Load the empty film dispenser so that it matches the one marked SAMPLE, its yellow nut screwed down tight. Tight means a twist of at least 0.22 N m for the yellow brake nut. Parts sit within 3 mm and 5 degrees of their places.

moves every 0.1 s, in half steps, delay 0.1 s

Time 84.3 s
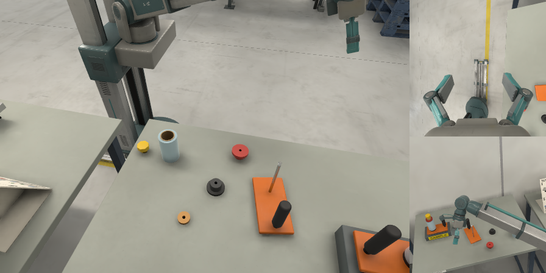C547 R591571405547586521483532407096e548531410

hold
R490502494498500499500
R476504485498498496500
R453508469493496489500
R432512453487492478500
R417514440479488469500
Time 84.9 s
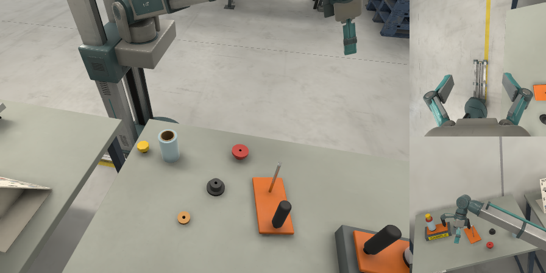C547 R588571404548585521485532406096e544532409

R409516437476484464500
R406516434474484460500
R406516434474484460500
R406516434474486460500
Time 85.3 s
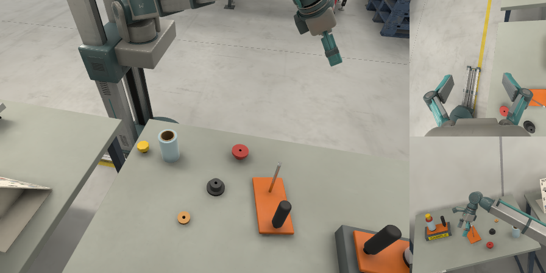C547 R573574394562577515497521402096e524539404

R409514437475486461500
R416514442479488466500
R425512450482488472500
R440510460487492481500
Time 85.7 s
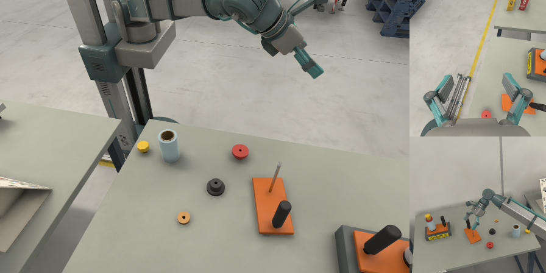C547 R558576383577563511509507401096e503548398

R456508471
R473504482
hold
hold
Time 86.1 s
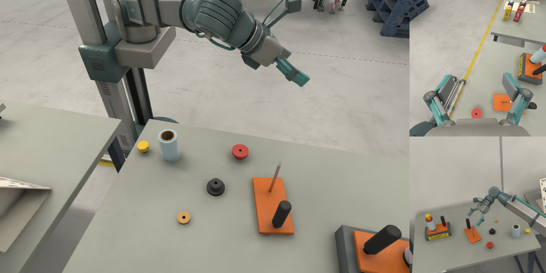C547 R550578378581557510512500401096e493552394

hold
R498500499
R494496495
R485494490
R469510481500502500500
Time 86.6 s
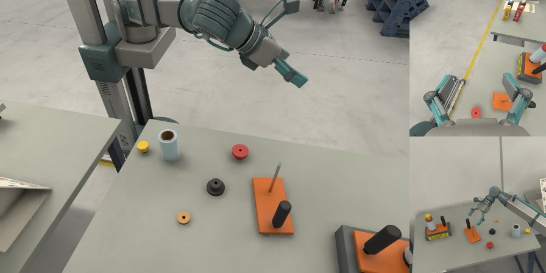C547 R549578377581557510512500401096e493552393

R452536473500504500500
R436566464500510500500
R427586459500516500493
R424598457500520500500
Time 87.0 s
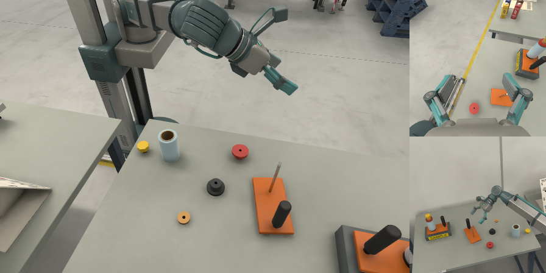C547 R542582373582557508510500401096e487556391

R424602457500522500484
R424604457500522500500
R425606458500522500490
R425606458500522500500
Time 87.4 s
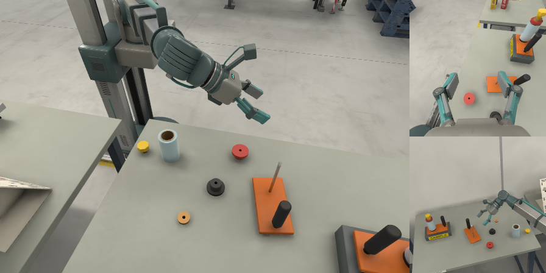C547 R530598366582557499499500400080e475570390

R427606457500524500489
R427606457499524502500
R425606458499522502500
R427602459499520502500
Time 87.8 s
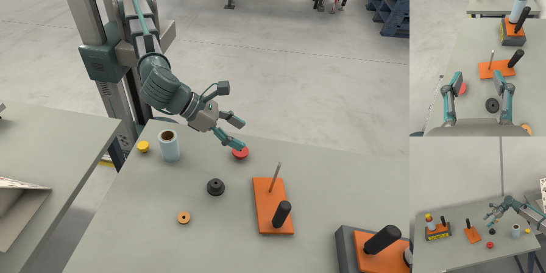C547 R518616359582556489486500401064e465586390

R430596462500518500500
R439584467500514500500
R449570473
R464550480
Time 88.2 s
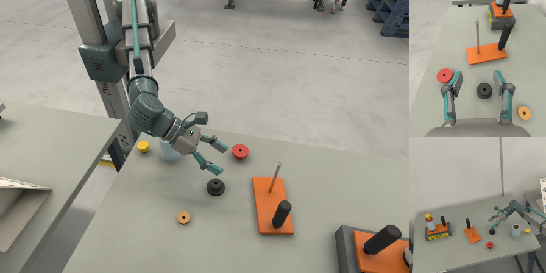C547 R506632353580556480476500403064e455600389

R478532486
R488516493
hold
hold
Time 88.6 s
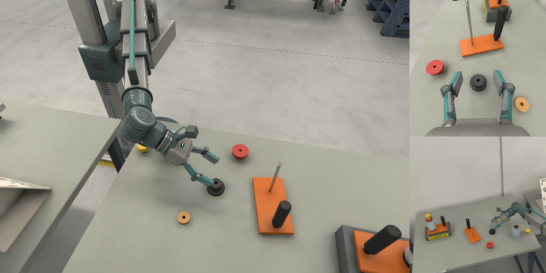C547 R501639350580556479474500403064e451606387

hold
R506512500
R513524498
R518542497
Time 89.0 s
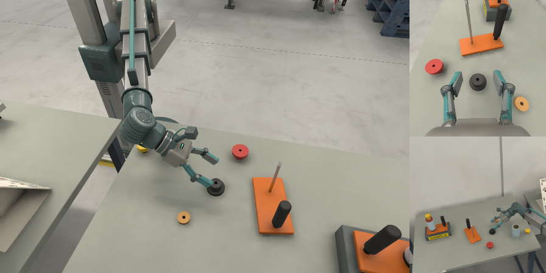C547 R501640350580557479474500403064e451606387

R521552497
R517556496
R513552498
R506540500
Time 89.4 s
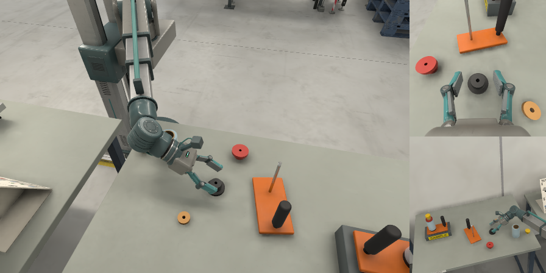C547 R504648350580556479474500403064e454613386

R503528500
R500516500
R500508500
hold
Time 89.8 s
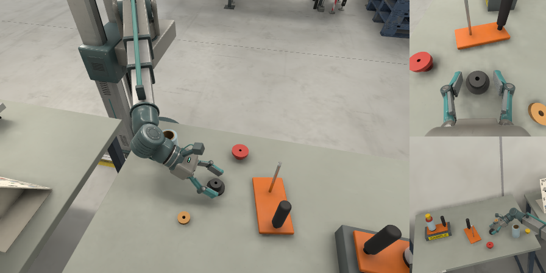C547 R505653350580556479474500403064e454618386

R500500500502500501465
hold
hold
hold
hold
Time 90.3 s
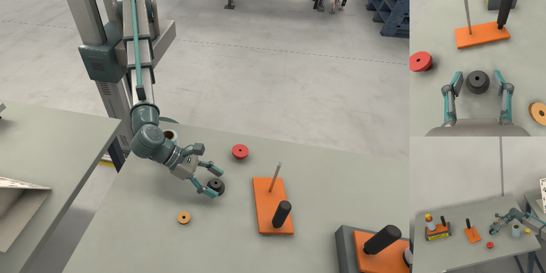C547 R505653350579557479474500403058e455618386

hold
hold
hold
R500500500498500499492
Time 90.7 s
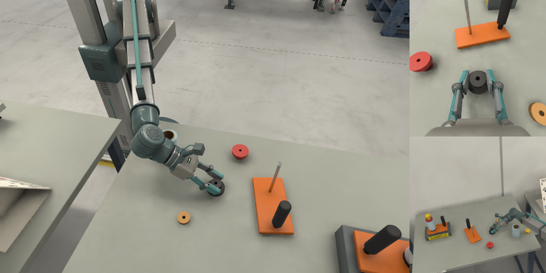C547 R505653350579557479474500403035e455618386

hold
hold
hold
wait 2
R504484501
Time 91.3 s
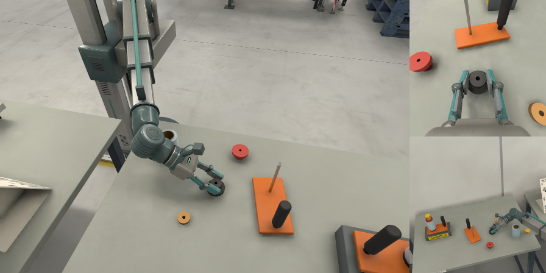C547 R505653350580556479474500403035e454618386

R509464502500504500500
R523434501500512500500
R537410502500522500500
R556396502500530500500
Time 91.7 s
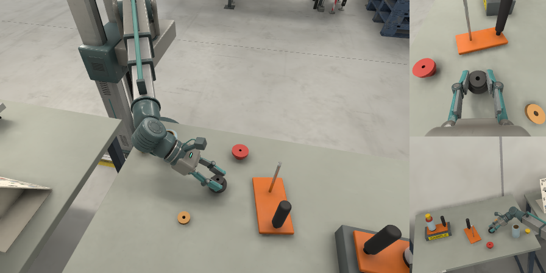C547 R507646350579557476471500404035e456614387

R567390504500536500500
R577390505500540500500
R580392504500540500500
R579400506498538499500
